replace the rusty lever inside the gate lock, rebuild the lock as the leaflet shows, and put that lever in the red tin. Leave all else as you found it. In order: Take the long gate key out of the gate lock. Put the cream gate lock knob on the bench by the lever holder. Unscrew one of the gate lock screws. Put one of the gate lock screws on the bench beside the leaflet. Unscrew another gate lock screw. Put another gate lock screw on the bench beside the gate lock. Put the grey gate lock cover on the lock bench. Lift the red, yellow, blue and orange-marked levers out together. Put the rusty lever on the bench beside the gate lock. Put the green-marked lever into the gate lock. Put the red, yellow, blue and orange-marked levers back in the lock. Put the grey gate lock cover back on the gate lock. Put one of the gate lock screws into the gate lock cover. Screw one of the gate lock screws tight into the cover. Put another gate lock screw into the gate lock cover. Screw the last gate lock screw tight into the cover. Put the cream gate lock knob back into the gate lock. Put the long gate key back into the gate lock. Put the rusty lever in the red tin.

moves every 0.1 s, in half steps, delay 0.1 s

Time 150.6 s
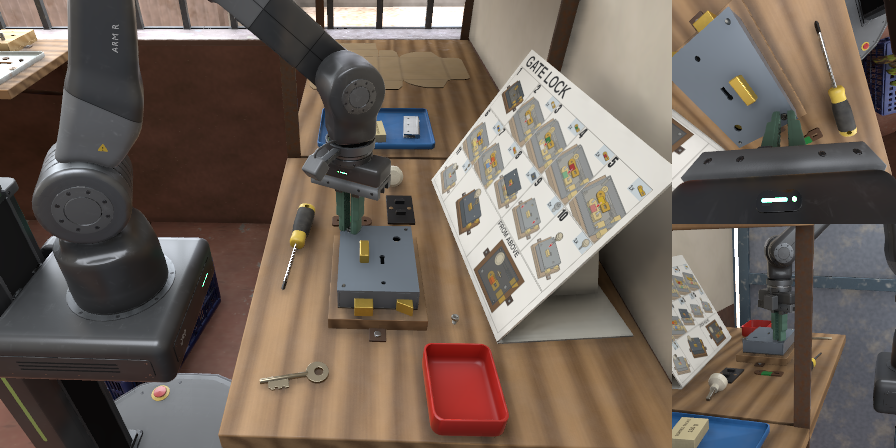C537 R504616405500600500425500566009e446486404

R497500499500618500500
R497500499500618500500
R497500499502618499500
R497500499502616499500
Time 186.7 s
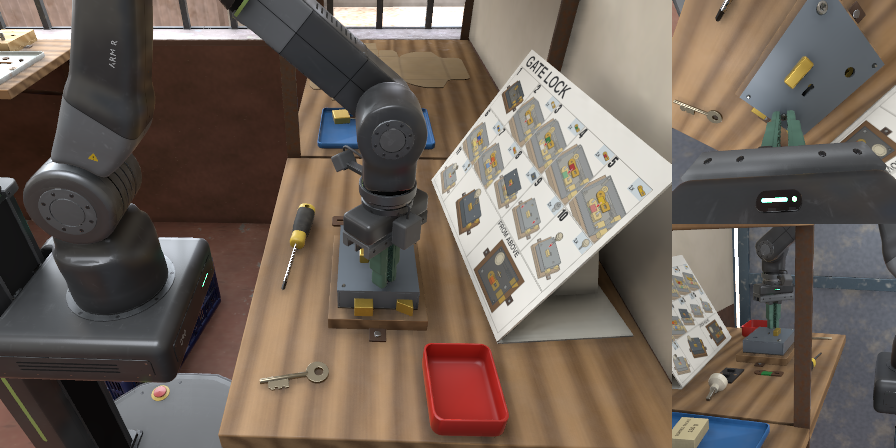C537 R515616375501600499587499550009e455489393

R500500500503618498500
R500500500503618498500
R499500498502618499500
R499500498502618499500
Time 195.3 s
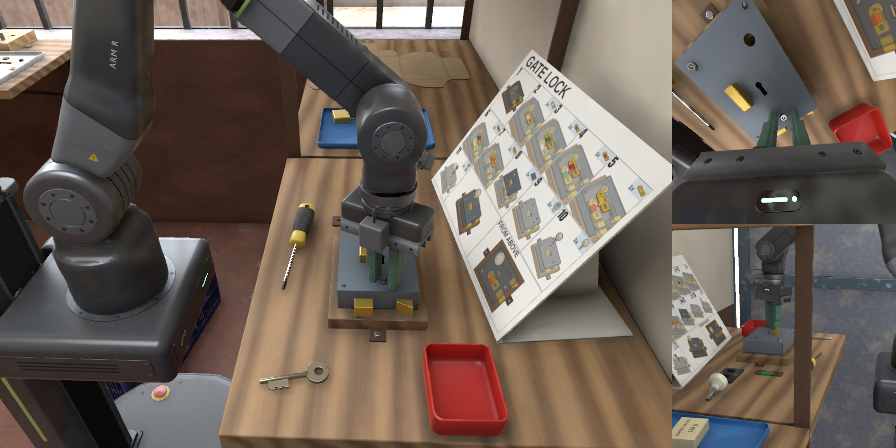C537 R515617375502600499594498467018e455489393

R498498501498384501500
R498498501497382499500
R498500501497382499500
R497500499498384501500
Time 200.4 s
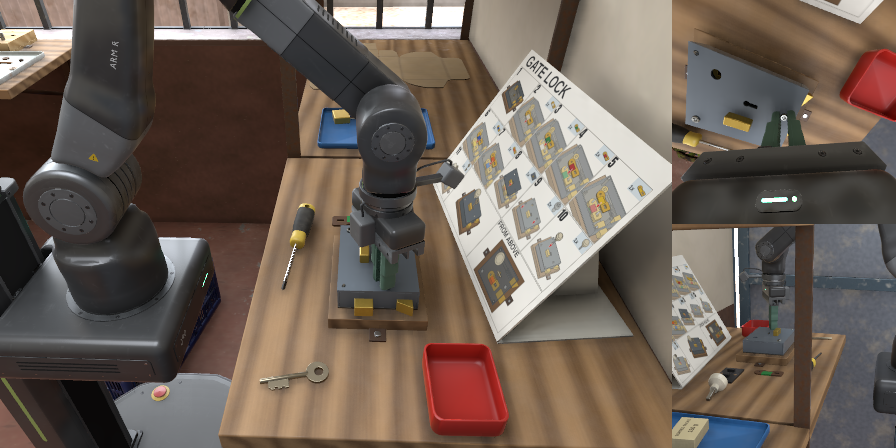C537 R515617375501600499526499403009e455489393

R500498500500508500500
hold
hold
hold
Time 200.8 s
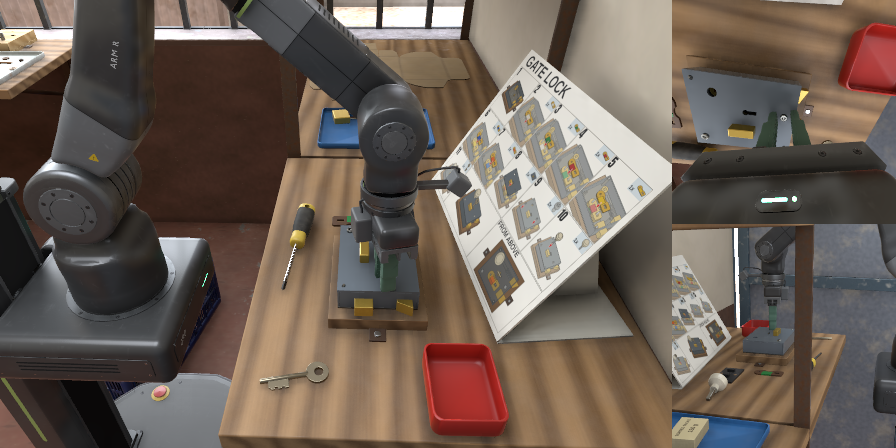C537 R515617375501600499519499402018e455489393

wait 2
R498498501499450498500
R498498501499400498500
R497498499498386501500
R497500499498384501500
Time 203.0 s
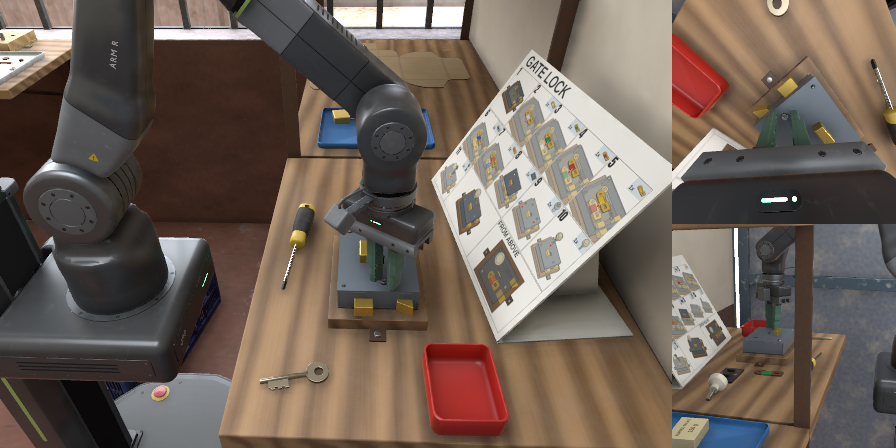C537 R515617375502600500410502544018e455489392

R500498500497382499500
R498498501497382499500
R497498499498384501500
R497500499498384501500
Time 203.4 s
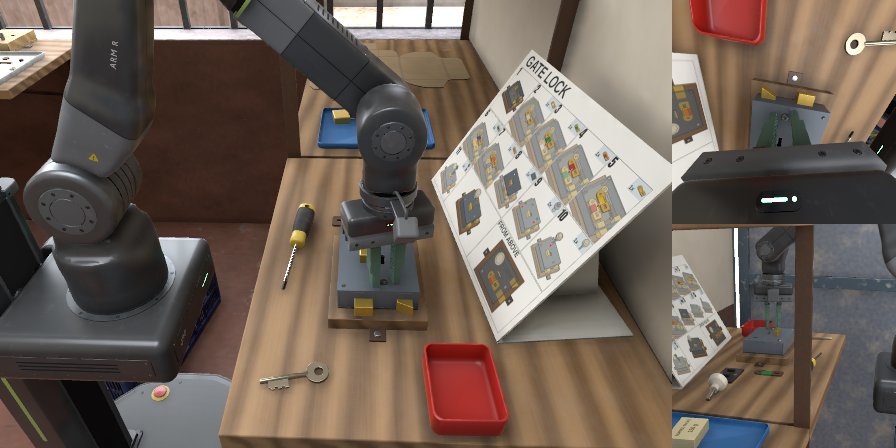C537 R515617375502600500410501457018e455489393

R500500500497382499500
R498498501497390499482
R498498501500428500500
R497500499500470500500
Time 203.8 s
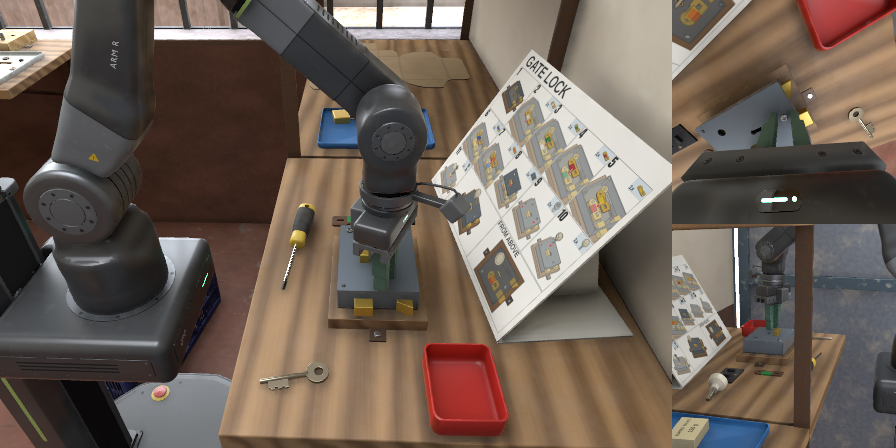C537 R515617375502600499470500405018e455489393

hold
R498498501
R498498501500500500500
hold
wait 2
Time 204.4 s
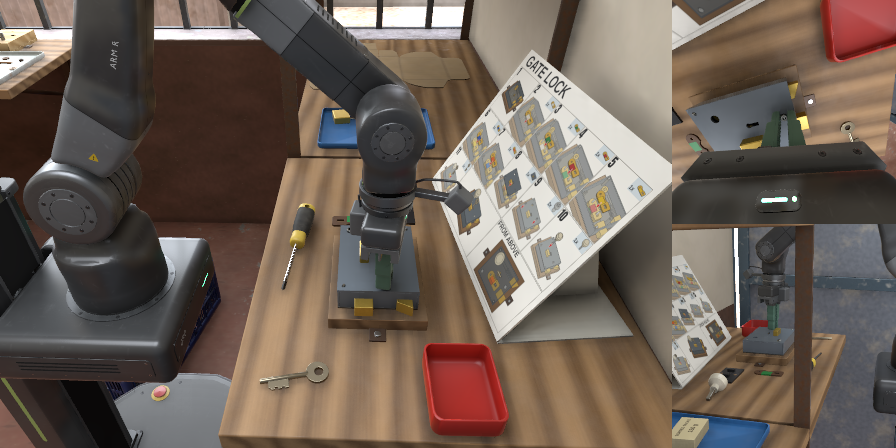C537 R515617375502600499477500403009e455489393

R500498500500550500500
R500498500502600499500
R500498500502616499500
R500498500502616499500
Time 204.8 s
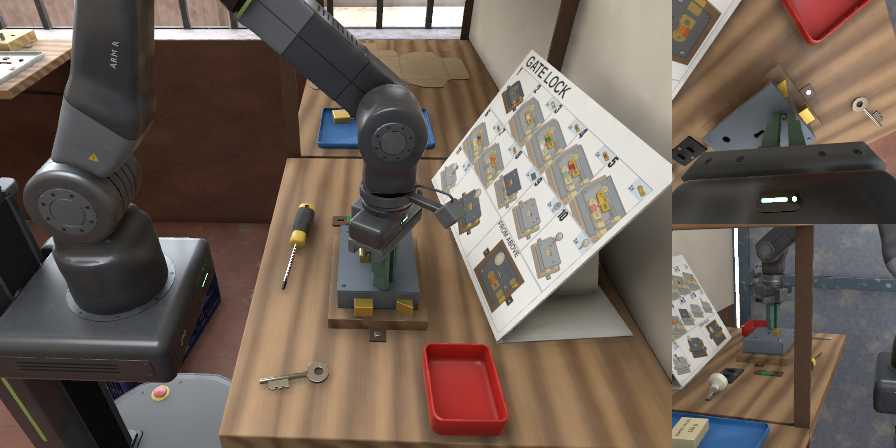C537 R515617375501600499426500432009e455489393

R500498500502616499500
R500498500503618498500
R500498500503618498500
R500498500502618499500
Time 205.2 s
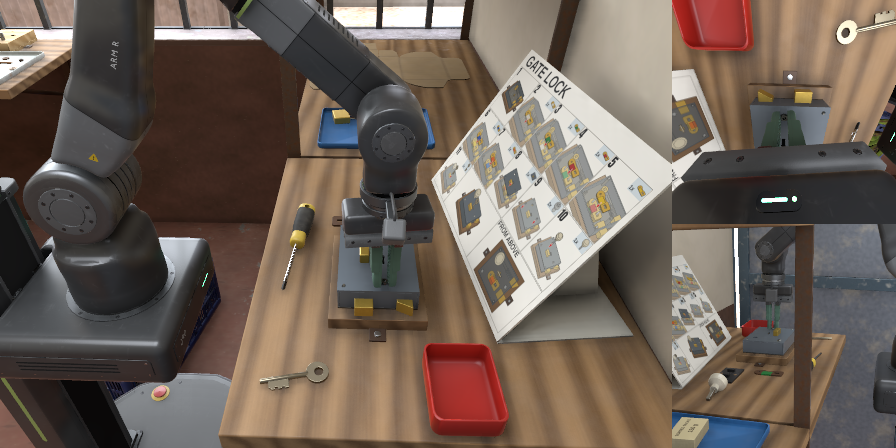C537 R515617375501600500401501515009e455489392

R500498500502618499500
R500498500502616499500
R500498500502616499500
R500498500502618499500
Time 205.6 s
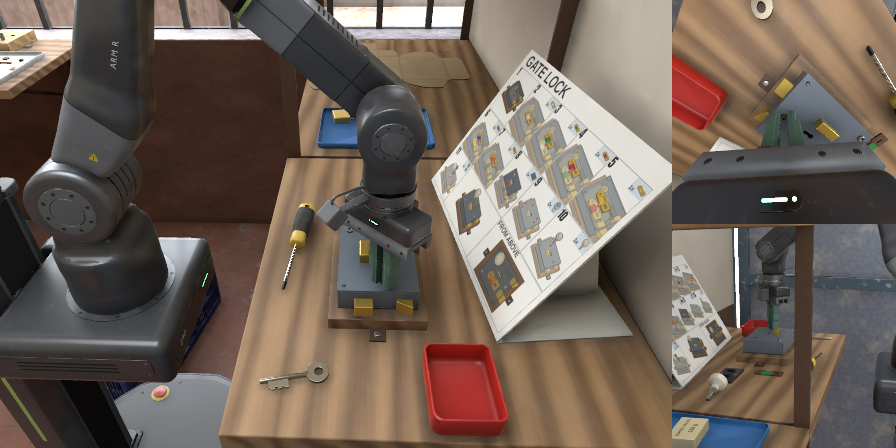C537 R515617375501600500450501587009e455489393

R500498500502618499500
R500498500502618499500
R500498500502618499500
R500498500502616499500
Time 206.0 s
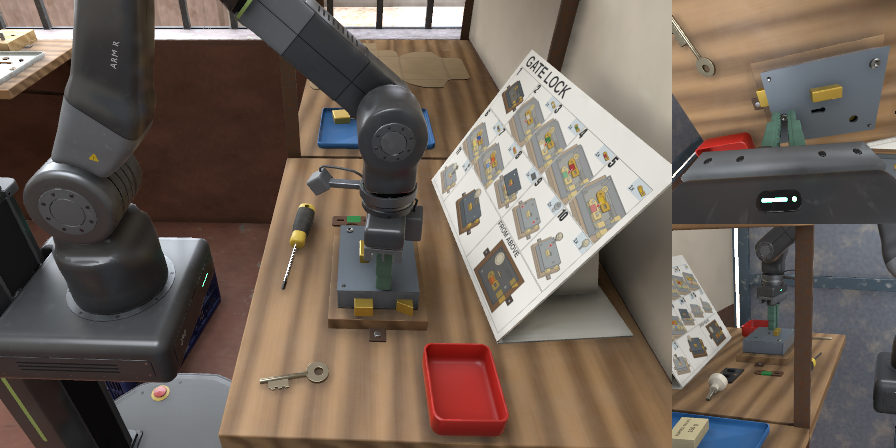C537 R515617375501600499537500593009e456489393

R500498500501616497500
R500498500501618497500
R500498500503618498500
R498500501503618498500
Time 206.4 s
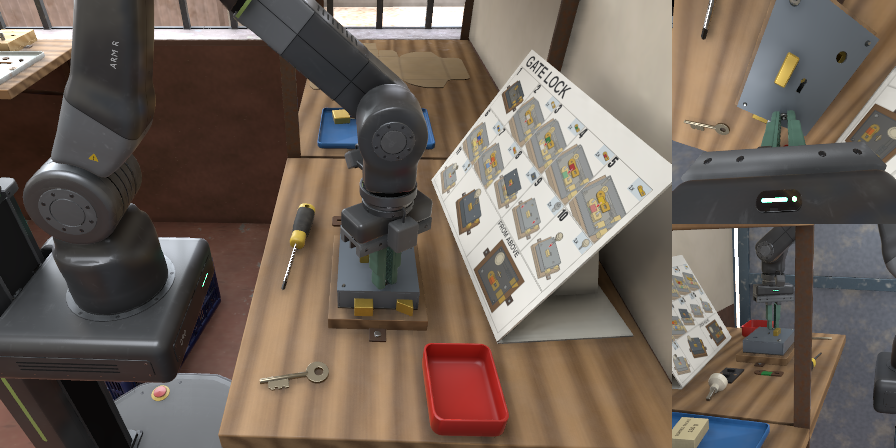C537 R515617375501600499595499530009e455489393

R498500501502618499500
R498500501502618499500
R500500500502618499500
R500500500502618499500
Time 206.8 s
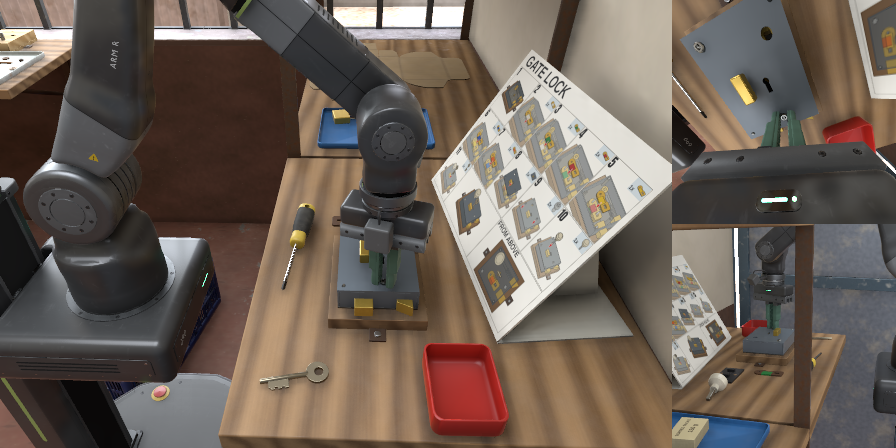C537 R515617375501600499583499444009e455489393

R500500500502618499500
R500500500501610497510
R500500500501572497509
R498500501502530499500
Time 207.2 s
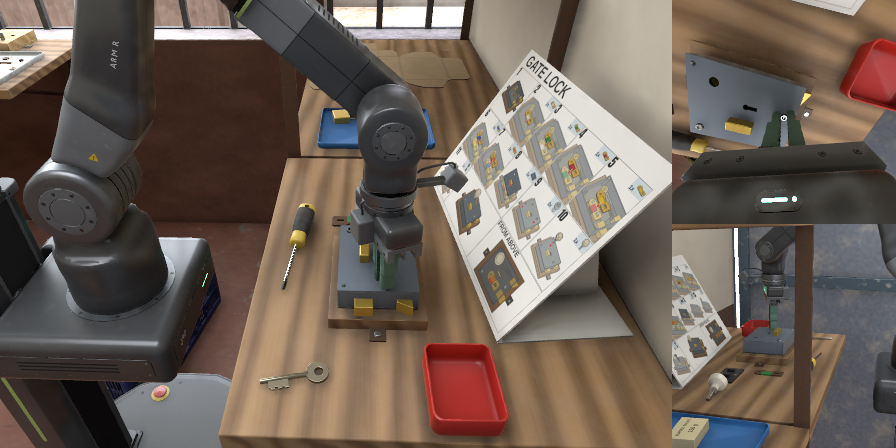C537 R515617375502600500522499403009e455489393

R497500499500508500500
hold
hold
hold
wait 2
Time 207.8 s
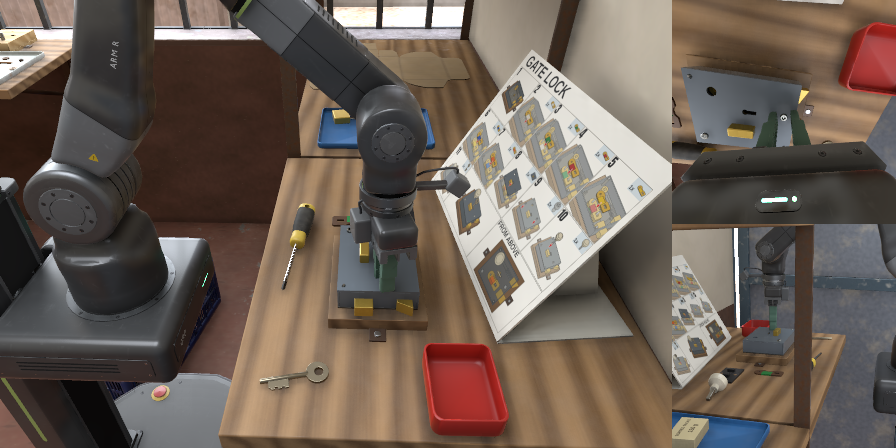C537 R515617375502600499519499402018e455489393

hold
R498490501
R499480503500500500538
R501460521504492500500
R503446543509480499500
R508452570517464497500
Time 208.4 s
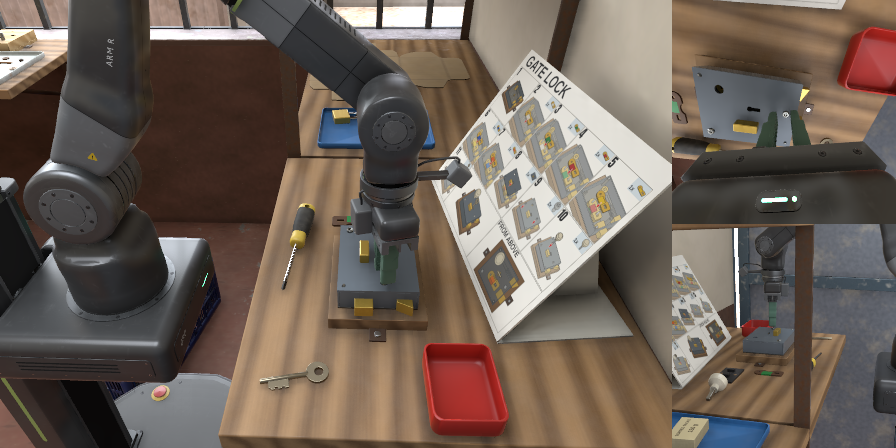C537 R516611378502600502524501403019e449486394

R512470596523452495500
R516488610524446493500
R515500613525446492500
R515508613526446489500
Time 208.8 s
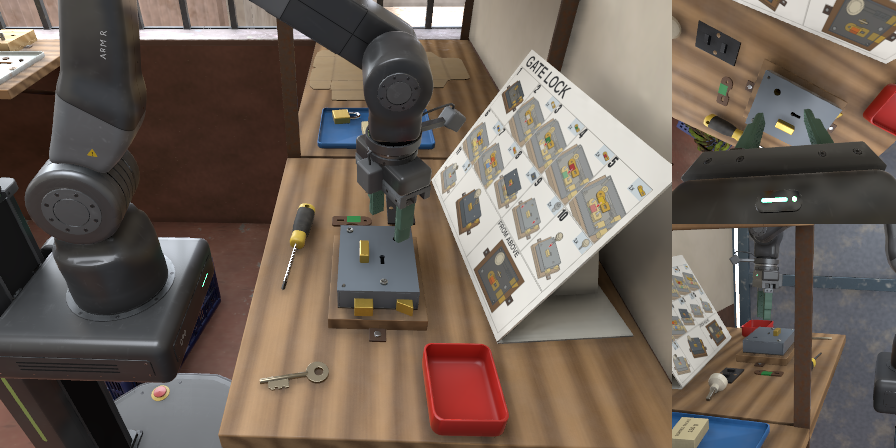C537 R519605400503598518557513419056e448486398

R514514611526448484500
R514518611525450483500
R513522609525450480500
R515524608526452477500
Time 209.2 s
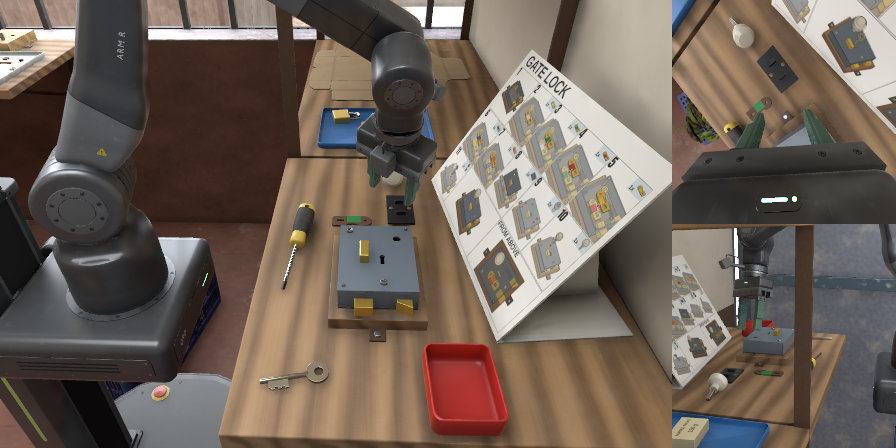C537 R522608424503593537585517450056e455489403

R514526607524454478500
R513528602523456476500
R512528596520462476500
R509526572516474481500
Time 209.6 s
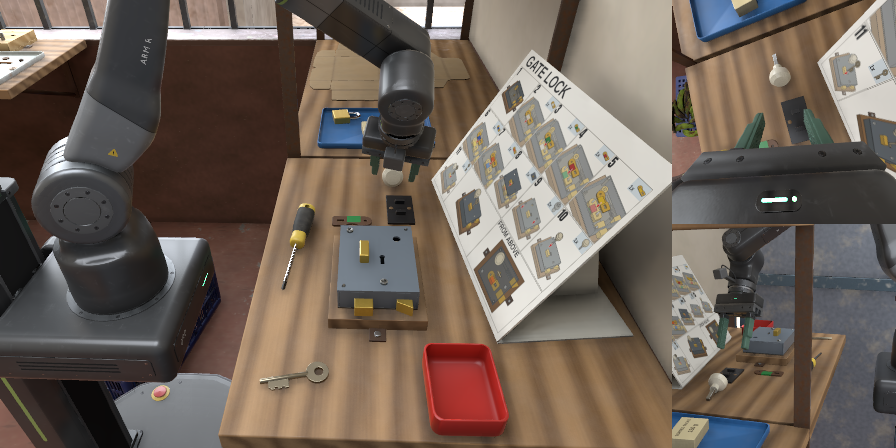C537 R525614447503585553599507485056e463494410

R504520545512484488500
R501512521506492494500
hold
hold
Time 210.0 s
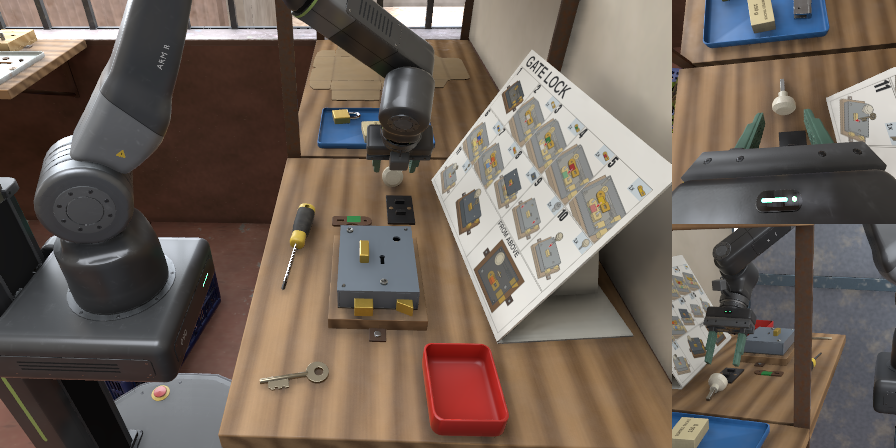C537 R526618456503581559600500496056e467497413

hold
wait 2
R498498497
hold
hold
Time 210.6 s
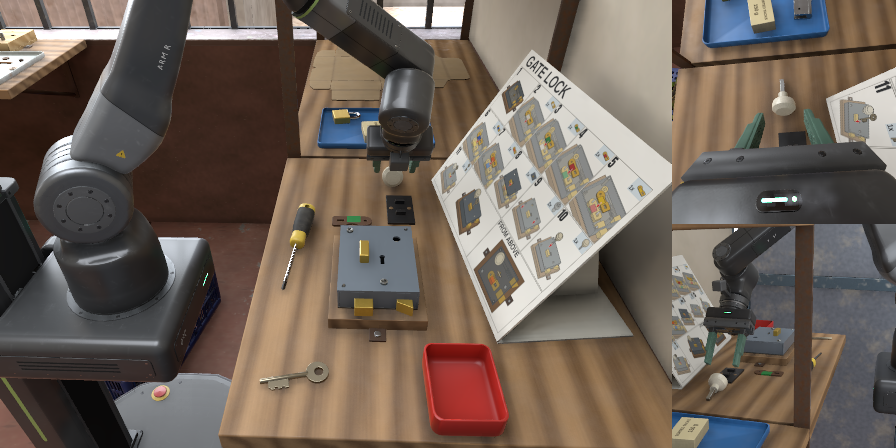C537 R526618456503581559600500496056e467497413

hold
R499508505500498500500
R499518514
R499528522500498500500
R498534524
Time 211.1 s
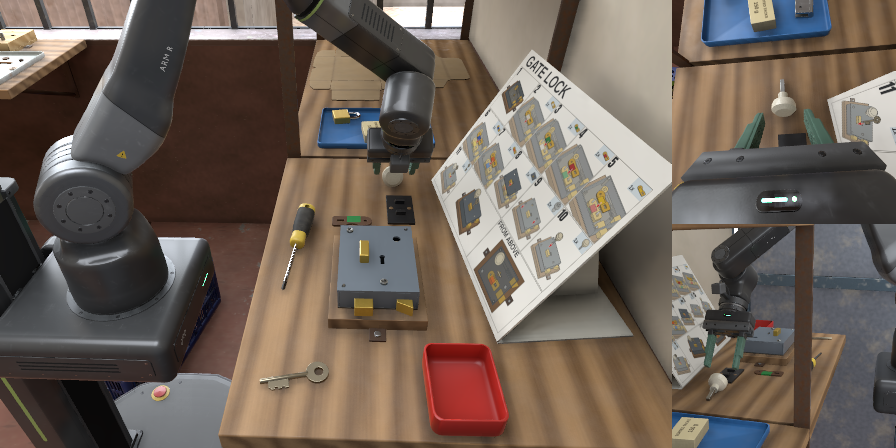C537 R527621458502581559600500497056e470499415

R498534524
R498528520
R499514510
hold
